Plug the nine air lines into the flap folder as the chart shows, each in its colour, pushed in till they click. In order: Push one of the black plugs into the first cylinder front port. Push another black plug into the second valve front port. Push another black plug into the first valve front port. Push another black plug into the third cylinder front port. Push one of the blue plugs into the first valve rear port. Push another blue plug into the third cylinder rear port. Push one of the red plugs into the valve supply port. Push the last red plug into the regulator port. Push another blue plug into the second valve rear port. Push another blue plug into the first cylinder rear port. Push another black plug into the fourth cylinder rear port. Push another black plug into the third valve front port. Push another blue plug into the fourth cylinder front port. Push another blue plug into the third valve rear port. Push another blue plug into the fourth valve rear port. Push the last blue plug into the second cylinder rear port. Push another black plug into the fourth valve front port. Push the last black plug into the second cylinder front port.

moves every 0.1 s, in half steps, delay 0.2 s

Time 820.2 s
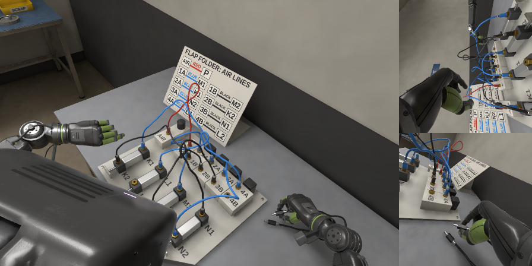C546 R575689349477593528480467592003t516533624i516557625m507545563r490542556l478542551e584656240 L438652392559542568420539546017t515476625i515430625m507456574r490460566l479461559e350640310

R474492495512472482500
R475494497512472482500
R473492498512472482500
R473492498513472484500
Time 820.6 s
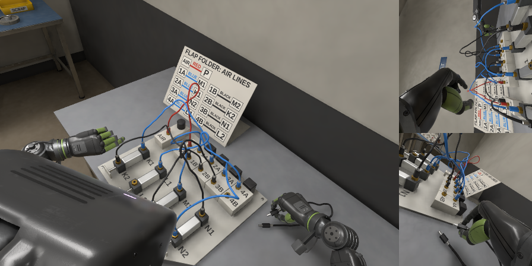C546 R570687349483593531456464582003t516533624i516557625m507545563r490542556l478542551e584656241 L438654390555534576420547537017t515476625i515430625m507456574r490460566l479461559e350646303

R471492498513472484500
R472492500515472483500
R474492499515472483500
R472492500515474483500
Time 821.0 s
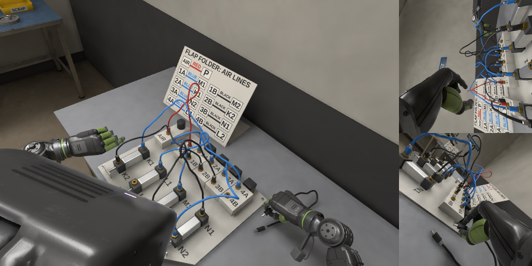C546 R564686349488592538435464567003t516533624i516557625m507545563r490542556l478542551e584656242 L438655390555534576420547537017t515476625i515430625m507456574r490460566l479461559e350646303

R473494502515474483500
R473494502515474483500
R474492504516474485500
R472494505518472485500
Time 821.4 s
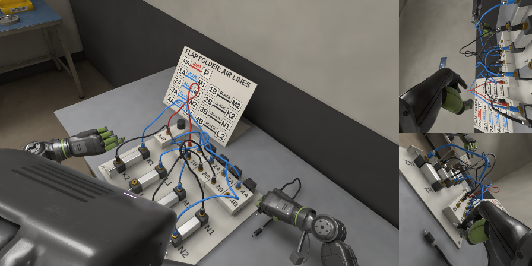C546 R558685349491589546419467548003t516533624i516557625m507545563r490542556l478542551e584657244 L438655390555534576420547537017t515476625i515430625m507456574r490460566l479461559e350646303

R472494506518474485500
R472494506518474486500
R475492508518474486500
R475494508520474486500
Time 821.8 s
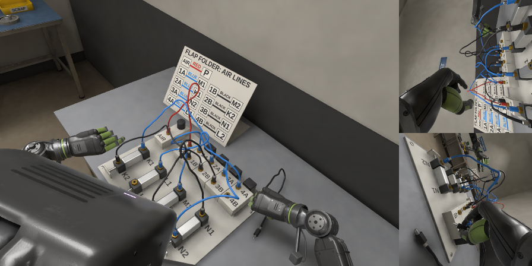C546 R552684351491583555408473527003t516533624i516557625m507545563r490542556l478542551e584659248 L438655390555534576420547537017t515476625i515430625m507456574r490460566l479461559e350646303

R473492508520474486500
R472492511520476486500
R475492512520476486500
R475494512521476488500
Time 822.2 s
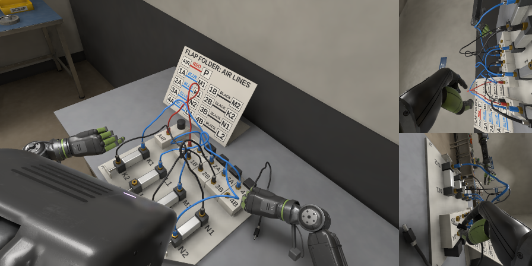C546 R546682354488575564402481504003t516533624i516557625m507545563r490542556l478542551e583661252 L438655390555535576420547537017t515476625i515430625m507456574r490460566l479461559e350646303

R473494515523476487500
R473492515523476487500
R473492515521478488500
R478496515514486492500t500514496i503486495r500501500
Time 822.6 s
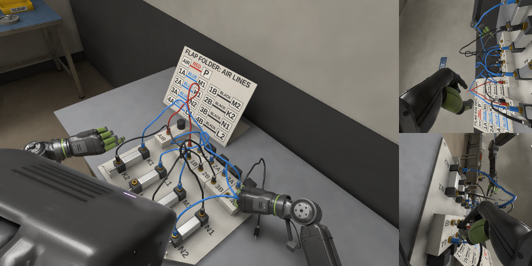C546 R540681358483566573402492484003t517533624i516557625m507545563r490542556l478542551e581663257 L438655390555535576420547537017t515476625i515430625m507456574r490460566l479461559e350646303

R484502515
R488504513
R491502514
R490504513
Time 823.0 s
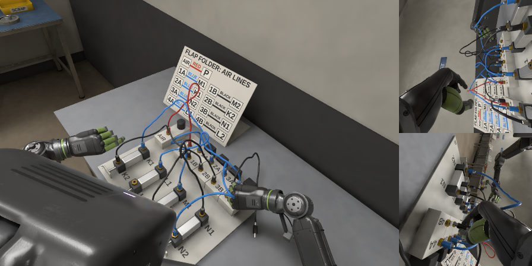C546 R535680361478559578404500473003t517534624i517557625m507545563r490543556l478542551e580665262 L438655390555535576420547537017t515476625i515430625m507456574r490460566l479461559e350646303

R490504513i501485494
R492502507502500499500
hold
hold
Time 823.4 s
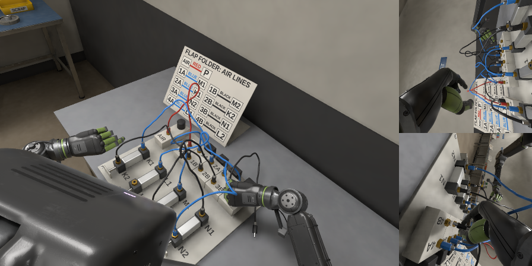C546 R533681365478559578404500473003t516534624i517557626m507545563r490543556l478542551e578666265 L438655390555534576420547537017t515476625i515430625m507456574r490460566l479461559e350646303

hold
hold
L499498498
hold
